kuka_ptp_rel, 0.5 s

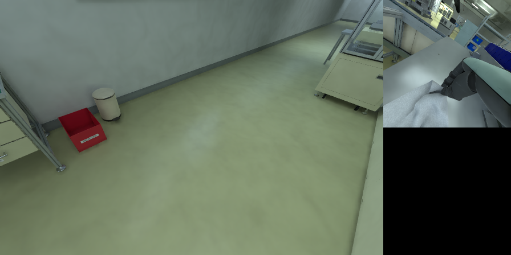R joints 32 46 31 17 -30 13, 602 -442 895, 17 -9 -98, 52 -84 17, 0, tips 15 39 125, 21 52 126, 5 50 126, -11 47 121, -28 49 110. Torso joints 380. Base. Camera -742 -146 1430, 20 71 -68, 98 -21 6

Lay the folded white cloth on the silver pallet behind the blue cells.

PTP_REL {A1 0.13, A2 1.31, A3 -2.77, A4 -0.27, A5 1.68, A6 -0.03}
SET_thumb({thumb_x -0.4, thumb_y -3.5, thumb_z 0.8})
SET_index({index_x 0.5, index_y 2.0, index_z 0.5})
SET_middle({middle_x 0.0, middle_y 3.4, middle_z 0.7})
SET_ring({ring_x -0.6, ring_y 3.0, ring_z 0.5})
SET_little({little_x -0.4, little_y 2.5, little_z 0.0})
